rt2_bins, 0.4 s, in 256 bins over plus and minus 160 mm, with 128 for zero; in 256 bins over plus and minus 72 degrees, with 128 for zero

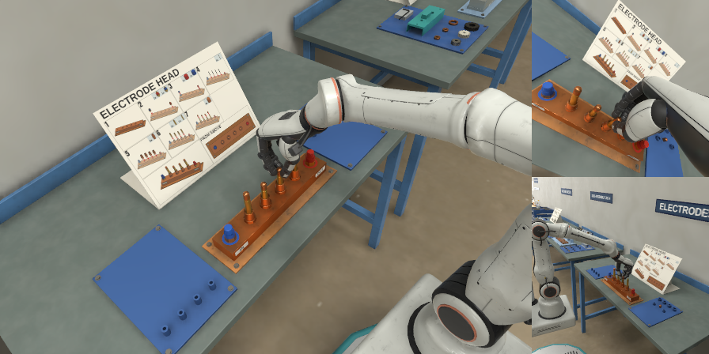R 564 11 117, 2 2 -100, 99 13 2, 4, tips 21 53 176, 33 77 177, 9 78 177, -14 61 80, -31 59 73. Base. Camera 46 449 826, 54 -41 -73, -66 -75 -7

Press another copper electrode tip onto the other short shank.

0 128 128 132 128 128 128 255 129 128 128 128 128 128 128 128 128 128 128 128 128 128 128 128 128 128
